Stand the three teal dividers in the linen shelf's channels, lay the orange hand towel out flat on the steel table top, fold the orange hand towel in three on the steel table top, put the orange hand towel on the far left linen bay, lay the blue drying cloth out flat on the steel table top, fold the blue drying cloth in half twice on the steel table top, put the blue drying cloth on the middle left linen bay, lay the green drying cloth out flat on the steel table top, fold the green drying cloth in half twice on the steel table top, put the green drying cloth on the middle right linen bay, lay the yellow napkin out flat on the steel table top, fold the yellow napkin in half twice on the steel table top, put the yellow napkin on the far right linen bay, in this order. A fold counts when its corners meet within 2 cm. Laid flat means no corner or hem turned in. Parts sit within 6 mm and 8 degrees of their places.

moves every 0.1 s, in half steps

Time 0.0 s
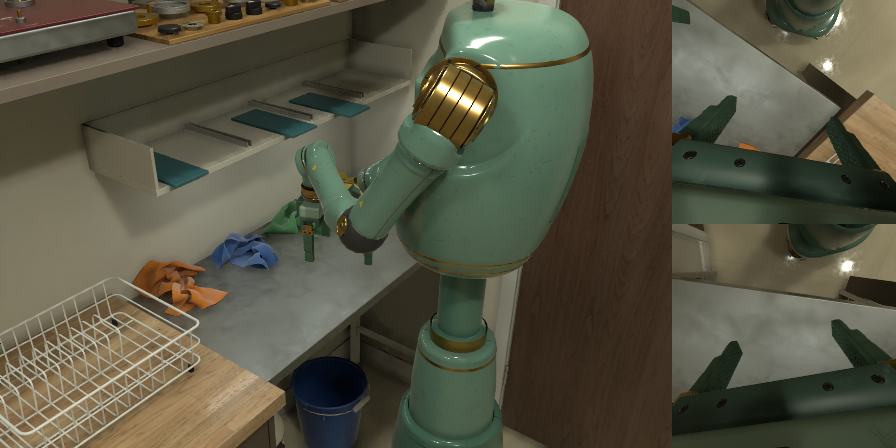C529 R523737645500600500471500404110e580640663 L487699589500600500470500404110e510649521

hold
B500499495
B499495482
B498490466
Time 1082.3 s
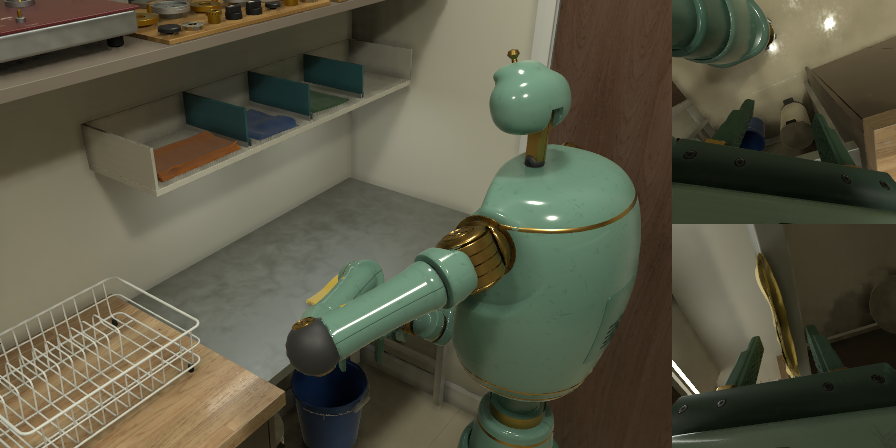C529 R516764618422518561514598489054e612725624 L510740534500600500405500470070e488673466

R488498511
R491498506500500500496
R493498506
R495500503
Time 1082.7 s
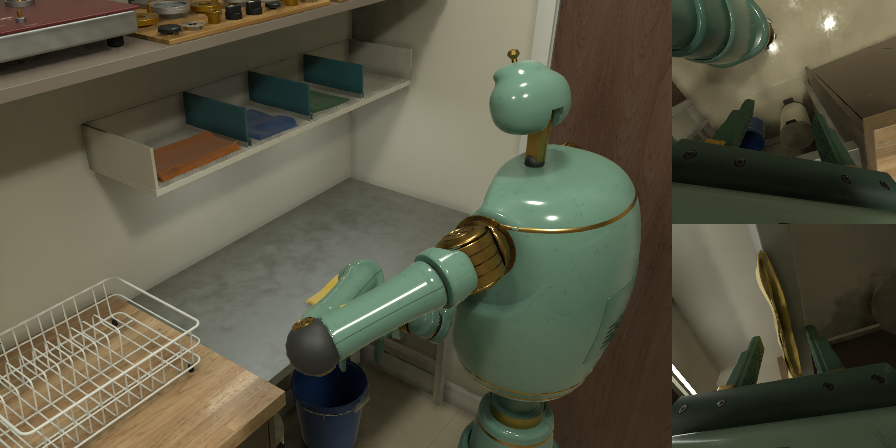C529 R514764620422518561514598489052e611725625 L510740534500600500405500470070e488673466

hold
hold
hold
R502498500
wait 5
R502500500
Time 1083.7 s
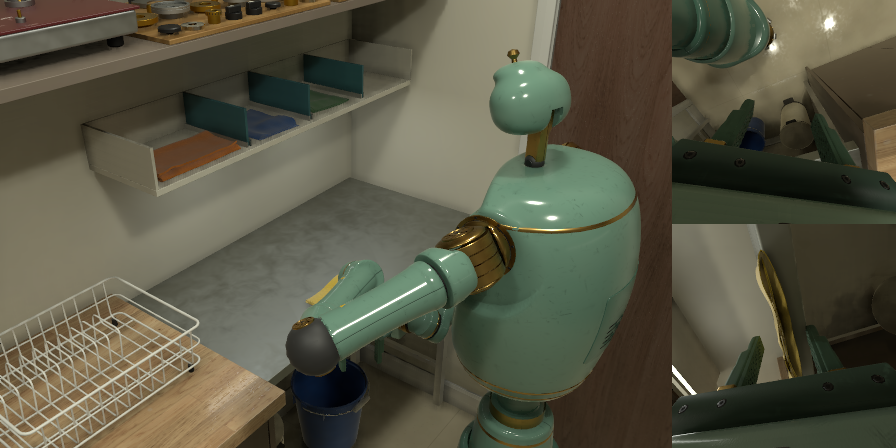C529 R514764620422518561514598489052e611725625 L510740534500600500405500470070e488673466

Re495496505
hold
hold
hold
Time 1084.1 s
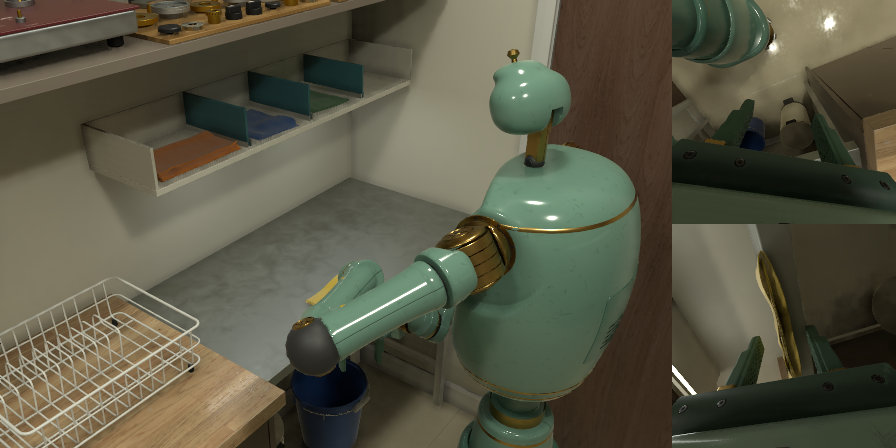C529 R514764620422518561514598489052e610724626 L510740534500600500405500470070e488673466

R501496498500500500503
R501494498500500500497
R500490500
R500488502
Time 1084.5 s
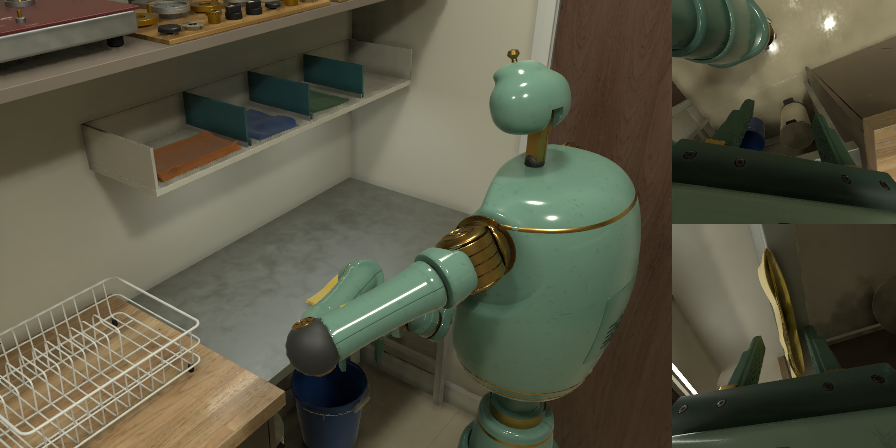C529 R514763620422518561514598489049e610724626 L510740534500600500405500470070e488673466

R500486502
R498484500500500500495
R498482500
R498482500500500498497
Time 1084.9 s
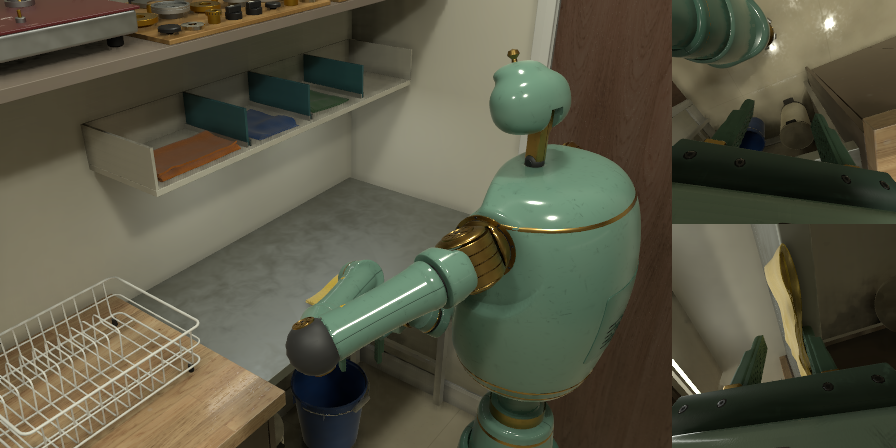C529 R514759620422518560514598489041e611724627 L510740534500600500405500470070e488673466

R498486500497500497500
R498488500495500495500
R499492502
R499494502500500498500
